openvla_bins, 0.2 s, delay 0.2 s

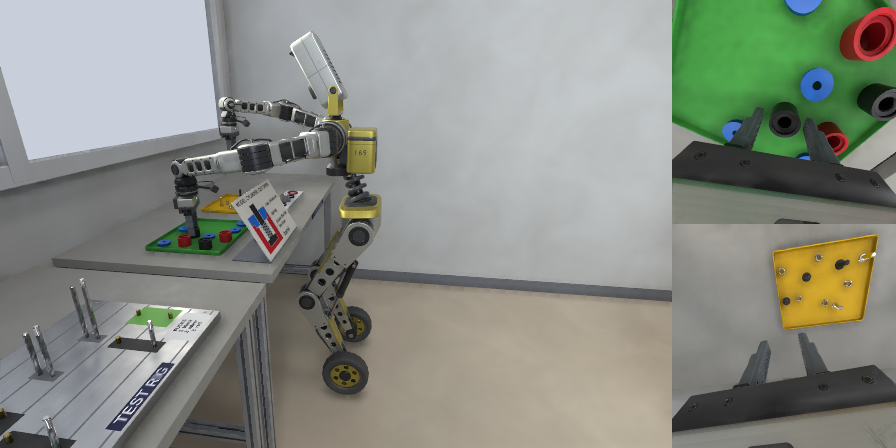R -473 -324 1577, -1 94 34, -5 34 -94, 40. L -484 17 1173, 0 94 34, 21 33 -92, 56. Base. Camera 449, 0 -94 -34

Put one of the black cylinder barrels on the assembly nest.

128 128 128 128 128 128 93 128 128 128 128 128 128 131 128 128 128
